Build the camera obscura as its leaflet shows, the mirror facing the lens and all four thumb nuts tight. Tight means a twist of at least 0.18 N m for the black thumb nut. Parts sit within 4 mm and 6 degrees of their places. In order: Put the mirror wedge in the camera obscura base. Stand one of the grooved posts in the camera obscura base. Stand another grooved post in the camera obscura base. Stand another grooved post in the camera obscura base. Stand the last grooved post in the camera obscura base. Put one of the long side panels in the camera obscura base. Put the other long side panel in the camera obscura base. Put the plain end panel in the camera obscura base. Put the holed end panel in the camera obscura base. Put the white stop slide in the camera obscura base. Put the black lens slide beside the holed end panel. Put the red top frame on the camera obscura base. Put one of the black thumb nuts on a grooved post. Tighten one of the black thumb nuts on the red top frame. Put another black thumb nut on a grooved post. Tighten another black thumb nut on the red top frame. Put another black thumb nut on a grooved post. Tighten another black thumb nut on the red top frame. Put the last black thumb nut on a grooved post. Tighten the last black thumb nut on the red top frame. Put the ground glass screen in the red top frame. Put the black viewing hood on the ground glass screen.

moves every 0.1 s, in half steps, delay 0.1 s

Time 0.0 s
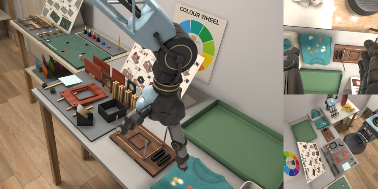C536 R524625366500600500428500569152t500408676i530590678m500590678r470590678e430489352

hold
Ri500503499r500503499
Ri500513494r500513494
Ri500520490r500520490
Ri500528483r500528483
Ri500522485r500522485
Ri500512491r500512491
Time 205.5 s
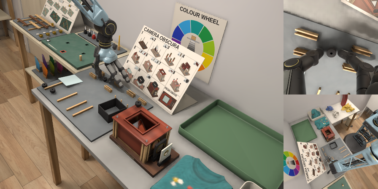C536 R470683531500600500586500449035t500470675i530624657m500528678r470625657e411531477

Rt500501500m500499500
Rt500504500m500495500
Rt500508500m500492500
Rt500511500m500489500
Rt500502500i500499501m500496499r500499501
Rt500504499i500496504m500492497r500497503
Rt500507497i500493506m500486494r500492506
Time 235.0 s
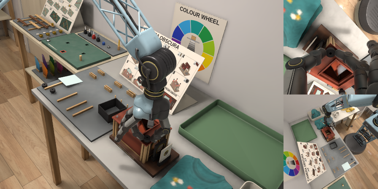C536 R522656402501600500401501512020t500477676i530597676m500520678r470594677e440518447

Rt500505499m500494498
R500496500t500499500m500500501
R500494500500476500500m500501500
R500496500500438500500t500499500e501482477
R500498500500414500500t500499500m500500499
R499500502500408500500t500498500m500501500
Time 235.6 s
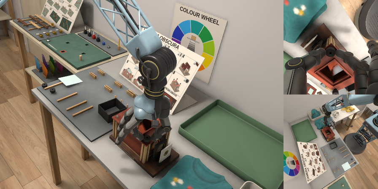C536 R522655402500600500402500482024t500475676i530597676m500522678r470594677e440515442

R499498502500408500500t500495499m500504499
R500498500500406500500m500504500
R500498500500404500500t500497500i500509495r500510495
R500500500500404500500t500499500i500516490r500517491
R500500500500404500500i500516490r500517490
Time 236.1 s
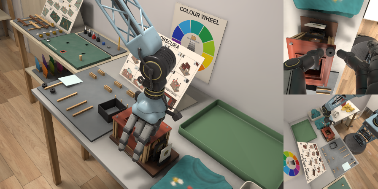C536 R522655402500600500453500412032t500471676i530601674m500526678r470599674e442507429

R498500499500404500500t500501500i500516489r500516489
R501498498500404500500i500513491r500514489
R500498500500404500500i500510492r500511491
R499500502500402500500i500506495r500507494
R498500499500402500500r500504497
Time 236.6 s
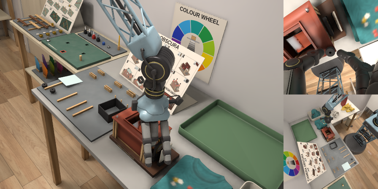C536 R522655402500600500533500406031t500471676i530622659m500526678r470621660e443503419

R501500498502400501500i500505496
R500500500502400501500i500504496
R500498500500400500500i500502498
R500498500500400500500
R500498500500400500500
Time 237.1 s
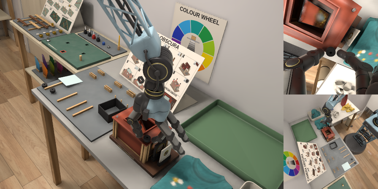C536 R522655402500600500598500482031t500471676i530625657m500526678r470625657e445499403

R500500500500400500500
R500500500500400500500
R498500499500400500500
R501500498500402500500
R500500500500402500500
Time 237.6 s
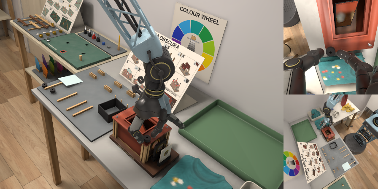C536 R522655402501600500577500563031t500471676i530625657m500526678r470625657e447498393

R500500500500400500500
R500500500500400500500
R500500500499400502500
R500500500499400502500
R500500500502400501500
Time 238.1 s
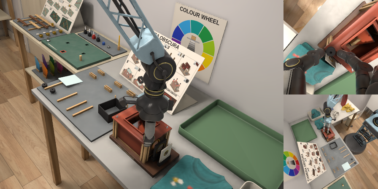C536 R522655402500600499484501599031t500471676i530625657m500526678r470625657e449499378

R500500500502400501500
R498500499500400500500
R500500500500400500500
R500500500500400500500
R500502500500400500500
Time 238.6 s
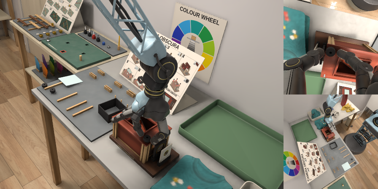C536 R522655402500600500410500543031t500471676i530625657m500526678r470625657e452502364

R499500502500402500500
R498500499502404501500
R500500500502414501500
R500500500500448500500
hold
